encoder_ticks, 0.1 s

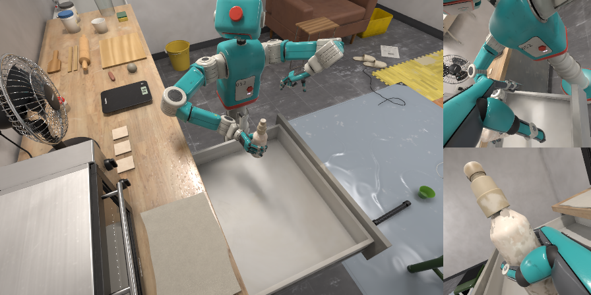R joints 103 58 -123 120 -36 -45 -153, 424 -86 976, 48 87 -10, 87 -48 9, 21, tips 9 12 80, 13 46 81, 0 40 82, -9 44 80, -18 59 72. L joints 115 39 -80 86 140 -101 -67, 300 85 1064, 0 0 -100, 63 78 0, 63, tips 10 8 81, 16 -68 83, 4 -70 83, -7 -27 44, -14 -26 40. Torso joints 308. Camera 857 -378 1588, -61 19 -77, 37 93 -6
3220,2703,654,3416,1640,1535,307,21,9,12,80,13,46,81,0,40,82,-9,44,80,-18,59,72,3353,2492,1141,3031,3646,903,1286,63,10,8,81,16,-68,83,4,-70,83,-7,-27,44,-14,-26,40,308

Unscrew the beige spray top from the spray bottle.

3183,2692,667,3430,1542,1591,353,7,12,49,62,13,23,73,3,29,75,-8,35,77,-18,56,73,3353,2492,1141,3031,3646,903,1286,63,10,7,82,16,-70,83,4,-70,83,-7,-27,44,-14,-25,39,308
